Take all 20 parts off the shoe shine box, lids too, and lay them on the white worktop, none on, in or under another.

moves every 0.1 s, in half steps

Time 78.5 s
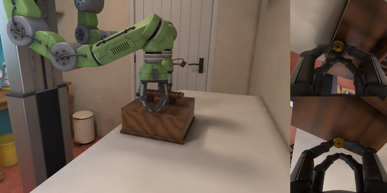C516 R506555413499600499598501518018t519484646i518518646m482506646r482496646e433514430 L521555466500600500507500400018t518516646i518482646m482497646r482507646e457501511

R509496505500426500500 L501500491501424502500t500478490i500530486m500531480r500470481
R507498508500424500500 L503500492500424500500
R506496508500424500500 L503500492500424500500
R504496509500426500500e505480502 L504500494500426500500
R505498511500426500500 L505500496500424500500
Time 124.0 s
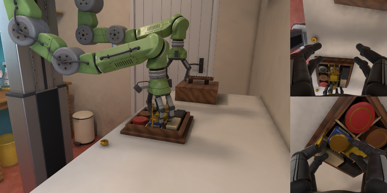C516 R514569428510599504460501592055t519465646i518536646m482535647r482465647e431518434 L539545501500600501596500472079t519548646i518452647m482452647r482548646e464493520

hold
R498500501500504500500
R496500500500510500500
R496498500500518500500
R497496497500524500500
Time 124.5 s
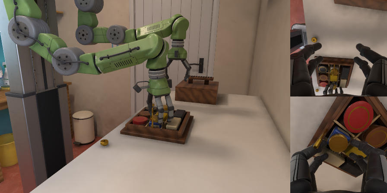C516 R513569428510599503467501594054t519465646i518535646m482535647r482465647e431519434 L539545501500600501596500472079t519548646i518452647m482452647r482548646e464493520

R498496496500526500500
R497496497500526500500
R497496499500520500500
R497496499498514501500
hold
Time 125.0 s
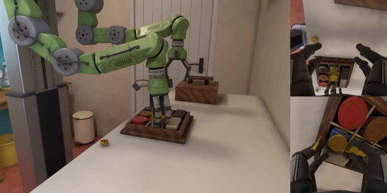C516 R513568427511599500486501599054t519465646i518535646m482535647r482465647e431519435 L539545501500600501596500472079t519548646i518452647m482452647r482548646e464493520

R497498499500502500500
hold
hold
hold
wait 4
R498502501
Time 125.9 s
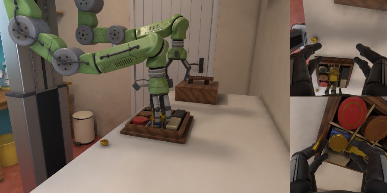C516 R513568427510599500487501599054t519465646i518535646m482535647r482465647e431519435 L539545501500600501596500472079t519548646i518452647m482452647r482548646e464493520

R498504501
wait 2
Rm500499500
R497496499t500505500i500495500m500495500r500505500
hold
R497496499t500505500i500495500m500495500r500505500
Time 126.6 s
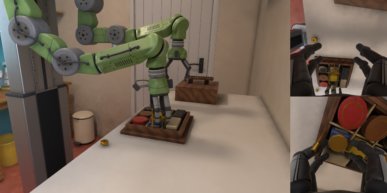C516 R513568427510599500487501599047t519469646i518532646m482531647r482469647e431519435 L539545501500600501596500472079t519548646i518452647m482452647r482548646e464493520

Rt500505500i500495500m500495500r500505500
Rt500505500i500495500m500495500r500505500
Rt500501500i500495500m500495500r500505500
Rt500499500i500501500m500495500r500505500
Ri500501500m500495500r500505500
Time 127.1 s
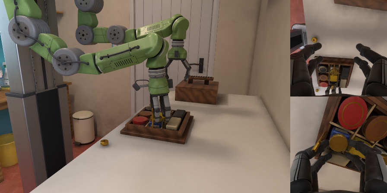C516 R513568427510599500487501599040t519472647i518528647m482525647r482475647e431519435 L539545501500600501596500472079t519548646i518452647m482452647r482548646e464493520

Rm500495500r500505500
Rm500495500r500505500
Rm500495500r500505500
Rm500495500r500505500
Rm500495500r500505500
